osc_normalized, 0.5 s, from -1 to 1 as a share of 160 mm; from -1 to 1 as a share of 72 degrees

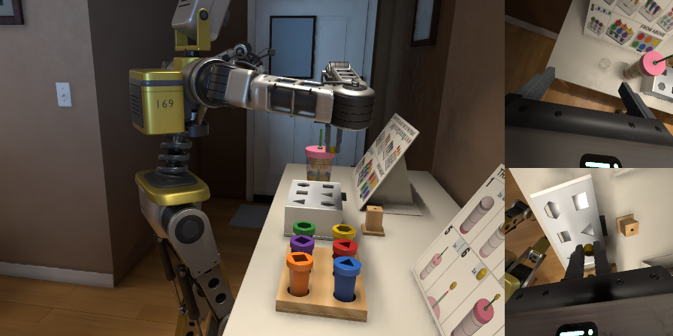R 369 -235 1024, 0 0 -100, 76 -65 0, 17. L 469 244 1136, 54 -34 -77, -53 -85 0, 110. Base. Camera -350 -1086 1274, 46 85 -27, 88 -47 1

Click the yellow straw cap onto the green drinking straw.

[0.306, 0.616, 0.181, -0.003, -0.004, -0.007, 1.00, 0.000, 0.000, 0.000, 0.000, 0.000, 0.000, -1.00, 0.000, 0.000, 0.000]
